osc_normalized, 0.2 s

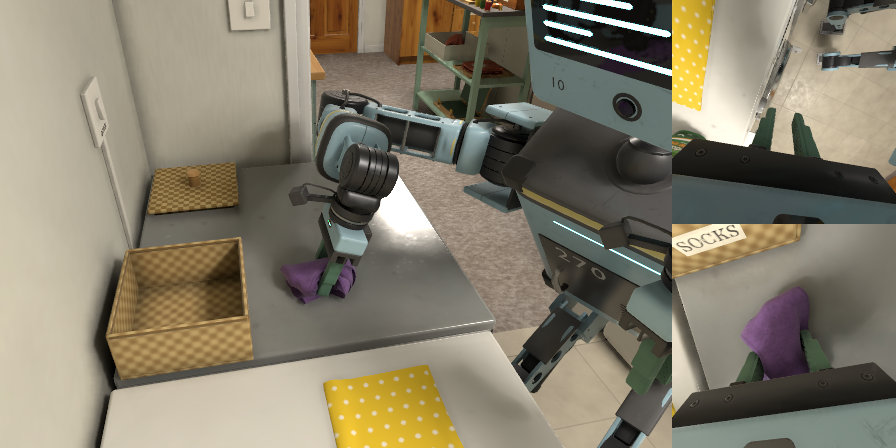R 498 -294 17, 31 -16 -94, -44 -90 1, 46. L 395 160 137, 0 -1 -100, -97 25 0, 24. Base. Camera 873 237 558, -51 -66 -55, -80 60 1

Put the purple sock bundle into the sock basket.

[-0.030, 0.011, 0.063, 0.005, -0.003, -0.001, 0.35, 0.000, 0.000, 0.000, 0.000, 0.000, 0.000, 0.56, 0.000, 0.000, 0.000]
